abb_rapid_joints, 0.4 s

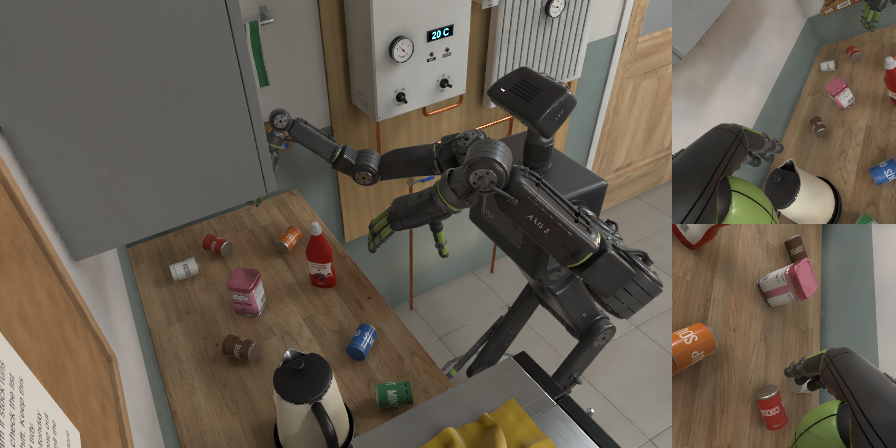R joints 66 38 5 58 39 -101 -84, 587 -520 1105, 28 -37 -89, 55 81 -17, 96, tips 15 -12 123, 21 106 124, 4 106 125, -13 107 122, -28 104 102. L joints 130 45 -82 77 114 -89 2, 470 202 1386, 4 -5 -100, -75 66 -7, 96, tips 15 12 123, 21 -106 124, 4 -106 125, -13 -107 122, -28 -104 102. Torso joints 465. Base. Camera 805 815 2002, -25 -74 -62, -92 38 -9
T_ROB_R: MoveAbsJ [65.7,38.0,5.2,57.9,39.3,-101.1,-84.3], vmax, fine, tool0;
T_ROB_R: g_MoveTo 96.0;
T_ROB_R: Set_thumb [15.0,-12.0,123.1];
T_ROB_R: Set_index [21.1,105.7,124.2];
T_ROB_R: Set_middle [4.0,106.2,125.3];
T_ROB_R: Set_ring [-12.5,106.7,121.6];
T_ROB_R: Set_little [-28.1,104.4,102.2];
T_ROB_L: MoveAbsJ [130.5,45.2,-82.2,77.5,114.1,-89.3,1.9], vmax, fine, tool0;
T_ROB_L: g_MoveTo 96.0;
T_ROB_L: Set_thumb [15.1,12.0,123.1];
T_ROB_L: Set_index [21.1,-105.7,124.2];
T_ROB_L: Set_middle [4.0,-106.2,125.3];
T_ROB_L: Set_ring [-12.5,-106.9,121.5];
T_ROB_L: Set_little [-28.1,-104.4,102.2];
Set_torso [465.1];
Set_base [0.0,0.0,0.0];

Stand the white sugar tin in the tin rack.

T_ROB_R: MoveAbsJ [65.9,38.2,5.2,57.3,39.3,-100.8,-84.7], vmax, fine, tool0;
T_ROB_R: Set_thumb [14.9,-11.9,123.1];
T_ROB_R: Set_index [21.1,105.6,124.3];
T_ROB_R: Set_middle [3.9,106.2,125.3];
T_ROB_R: Set_ring [-12.6,106.7,121.6];
T_ROB_L: MoveAbsJ [130.5,44.8,-82.2,77.4,114.0,-89.2,2.1], vmax, fine, tool0;
Set_base [2.4,-35.8,4.0];
